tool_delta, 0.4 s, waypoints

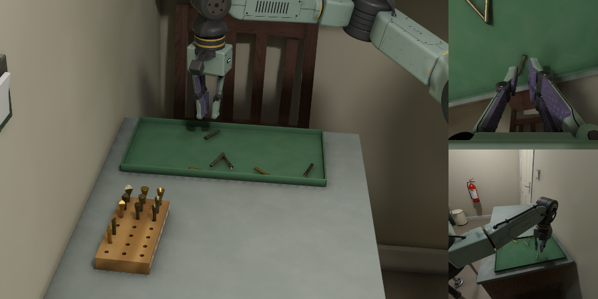R -5 713 1463, 2 100 2, -93 1 36, 16. Base. Camera 790, 2 49 87, 100 -4 0

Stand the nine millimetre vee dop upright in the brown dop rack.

R498500517499500533500 B500500500
